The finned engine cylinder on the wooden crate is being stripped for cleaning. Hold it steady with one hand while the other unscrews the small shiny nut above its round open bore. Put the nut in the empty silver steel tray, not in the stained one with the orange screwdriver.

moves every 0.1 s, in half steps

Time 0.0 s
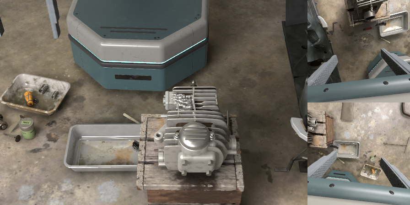C545 R421674484499600500400499510128e378641548 L546677524500600500400500510128e613646559

R498498501500500500489 L498498501500500500484
R501500502499502498500 L497502500498504501500e501498502
R507506502496502495479e491504505 L495512497496512501479e507490505
R518516503491506489500e475510510 L490528490493528501500e509484511
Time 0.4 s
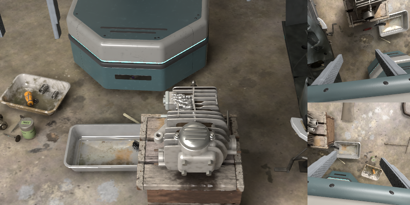C545 R422675484501600499401501511120e377641548 L545678523500600499401500514096e614646560

R531528506488510482468e458518518 L484546480487546500484e517482517
R548542508483514473500e446540526 L479566471482568500500e515492516
R561554512478518464489 L477582465476588499484e514516514
R573564513476522455500 L473594460471602493500
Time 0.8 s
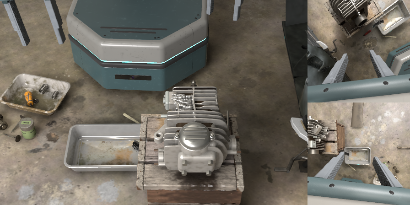C545 R431683485516598487403519518085e369647552 L542691518498599489416504553064e616644563

R578568514474524449490 L472600459469612487484
R581566511474524446500 L470594463466616481500
R584564512475524443489 L471588467466616474484
R584562512476522442500 L472580471465616467500
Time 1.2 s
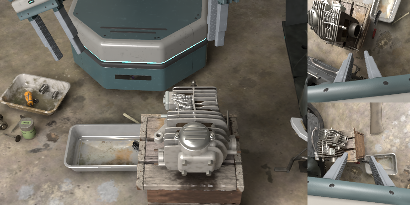C545 R445695487543585469418551527064e359666559 L537707511497596472470526592032e617653563

R581566514478520441500 L473578470467614460500e492534493
R580568513479520440500 L473570473468612454500e486526489
R580568513481518438500 L474562475471608449500e481518482
R581564514482516437500 L476552480472606443500
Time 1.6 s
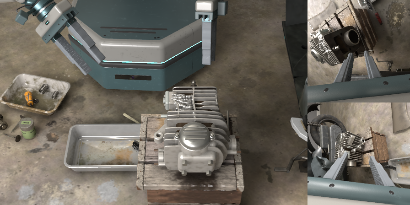C545 R459707489565562455445578528064e355690570 L533720506499590457542540582032e615658561

R582560518484514439500 L477540485474604436500
R582556518484512439500 L480530491476598432500
R576554518485510440500 L482520494479592430500
R565550517487508446500e547606570 L485514497483580434500
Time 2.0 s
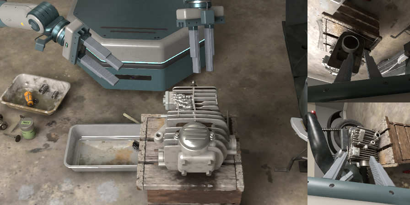C545 R472716492577535447474594524064e360715584 L530725504504583445588523542032e610659556

R553542514489506455500 L489508499487566443500
R539530513492504465500 L493504503492550455500
R525520508494502477500 L494502505495534468500
R514510504497502487500 L498500504498518481500
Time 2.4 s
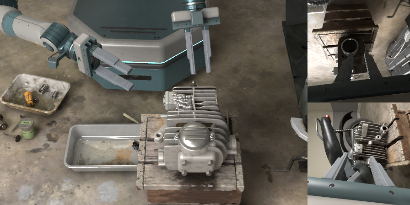C545 R480723494582513444498598520064e365725592 L529727504509578438600494507032e605657552

R505504503 L497498503498508491500
hold
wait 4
R501496502 L501498502
R503496503 L501496502
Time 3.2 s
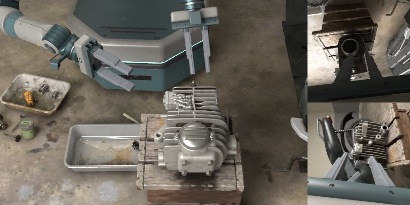C545 R480723495581512443499598520064e366726593 L528727504509577437600492505032e604657552

hold
hold
hold
R503498500 L497496500495510491503
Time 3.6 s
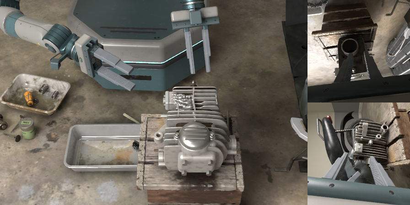C545 R480723495582512443499598520064e366727593 L528726505509577437600492505032e605657552

R509500495500500500503 L496494495489524480500
R526506481 L492492491478544461495e484490487
R546508468497500500492 L490490485469562443494e479486484
R564510456 L487486477458572426500
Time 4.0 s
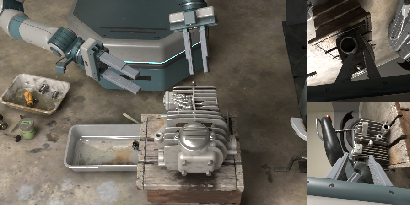C545 R486724491582511443500598519059e370727590 L527725502509566425592466481029e602655550

R572508449 L484484474452574415500
R572508449 L483484470450570407500e464520478
R566508451500500500496 L481482467449562402500e481556492
R554506462 L482484465451554398500e487568500
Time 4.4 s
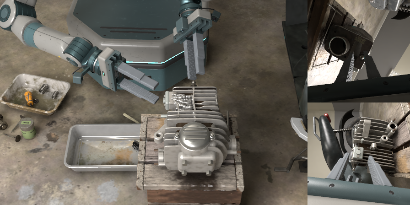C545 R498726483582511444500598519055e382727582 L525723496503538408546417467029e597658546

R542502469 L486488467455546397500e478540492
R531502478 L492492468466538394500e463494476
R522500482 L494498471475530396500e448464465
R512500490 L499500473486522406500
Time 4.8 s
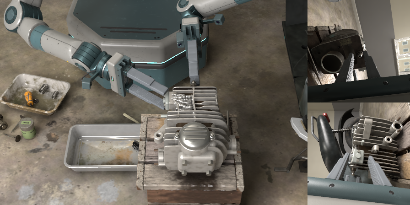C545 R504727478582511444500598519055e389726577 L523722491499519402480404481029e592660543

R507498497500500500503 L500500477493516421500
L499500483497510446500
R500498500500500500460 L498500488500504469500
R500498500500500500460 L499500493
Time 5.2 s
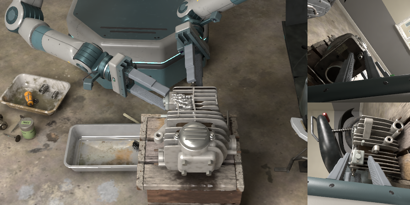C545 R505727478582511444500598519038e390726576 L523722488499518402450415485029e585654539

R500498500500500500460
R498502501500500500490
R498502501500500500490 L500498500500500500471
R498502501500500500490
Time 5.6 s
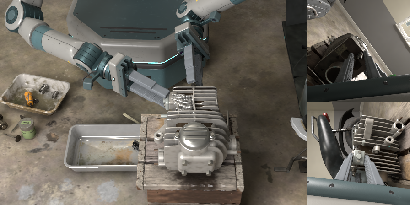C545 R505726478582511444500598519034e390725576 L523722487499518402450415485016e585653539

hold
hold
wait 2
L501502502504492546500
L501502502505484591500
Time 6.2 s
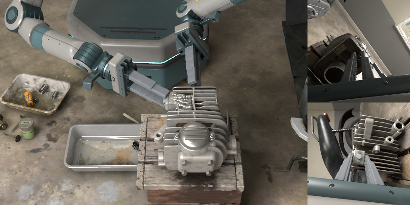C545 R505726478582511444500598519034e390725576 L523722487499518402455412485013e586654540

L501502502506476624500
L501500502506476634500e561578546
L500500500504474636500
L502498499504474636500
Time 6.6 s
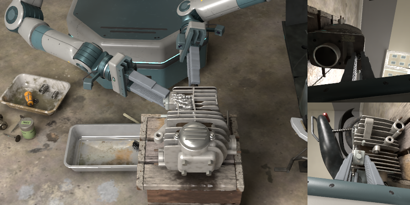C545 R505726478582511444500598519034e390725576 L523722487499519402531407482013e596667547

L502498499504474636500
L502496499503476637500e538568547
L503496500503474637500
L504494499503474637500
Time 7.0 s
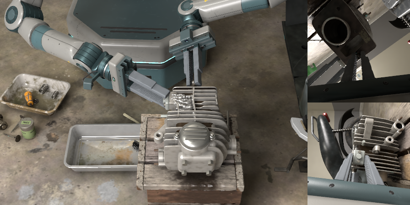C545 R505726478582511444500598519034e390725576 L523723487498519402592461490013e603680555

L504494499504474636500e520560543
L506494498504472636500
L506494498504472636500
L507494499503472634500e510558541
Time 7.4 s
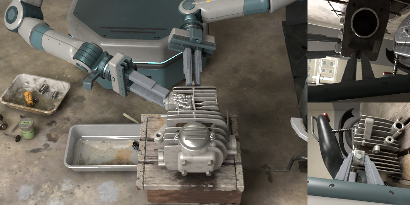C545 R505726478582511444500598519034e390725576 L522723488497520402591541505013e606691563

L507494499503470634500
L509494498504470636500
L509494498504470636500e498558542
L509496498504470636500e498556542
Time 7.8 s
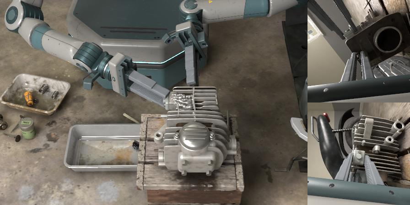C545 R505726478582511444500598519034e390725576 L522723488497519402530594517013e606701570

L510496500504470636500e494558543
L510498500506470634500e491562546
L510498500506470634500e488564548
L510498500506470634500e483564549
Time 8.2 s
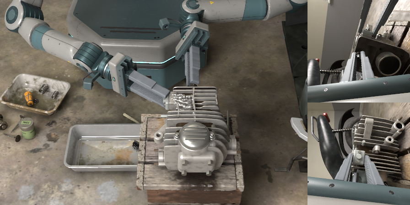C545 R505726478582511444500598519034e390725576 L521722487497518402450585517013e605711578

L510500500506470634500e478566552
L508500501506472634500e473568555
L508502501506472634500
L507502502506472634500e458576562
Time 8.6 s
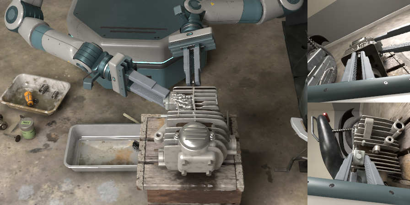C545 R505726478582511444500598519034e390725576 L522722487497518402402520506013e600723587

L506502501507472636500
L504502502507474633500e442576565
L504502502507476623500
L504502502504478607500e439560555
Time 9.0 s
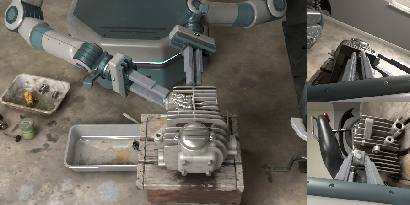C545 R505726478582511444500598519034e390725576 L522722487498518402418444491013e591736598

L503502500503482583500
R498502501 L501502502503488557515
L501502502502494532512
L500500500501496514500
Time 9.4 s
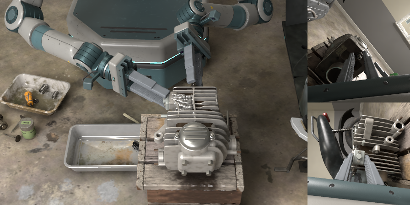C545 R505726478582511444500598519034e390725576 L523722487498519402448416485025e583742605

hold
L498498501499500493500
L498498501499510454500e535472474
L498498501497518410500e562446450
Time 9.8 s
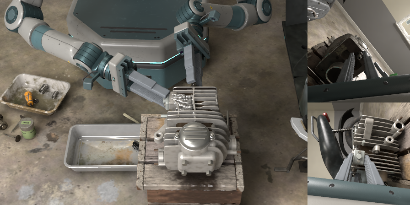C545 R505726478582511444500598519034e390725576 L523722488499519402443419485025e584742604

L500496500495522380500
L500498500495524367500e570422428
L500500500497526366500
L500500500496526364500e554420433
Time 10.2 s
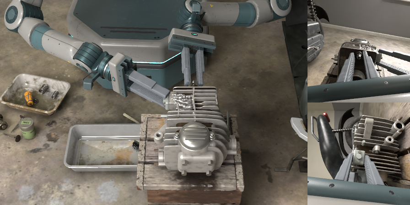C545 R505726478582511444500598519034e389725576 L522722487499518402402481498025e596729592

L501500502496526364500
L503500500496526364500e536426440
L501500502497524366500
L501498502497524366500e521432444
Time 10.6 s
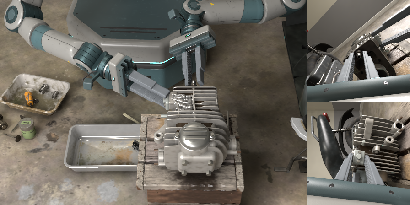C545 R505726478582511444500598519034e390725576 L522723488499518402420559512025e603717582

L498498501496524364500
L500496500496526364500
L500498500496526364500e509434451
L500498500496526364500
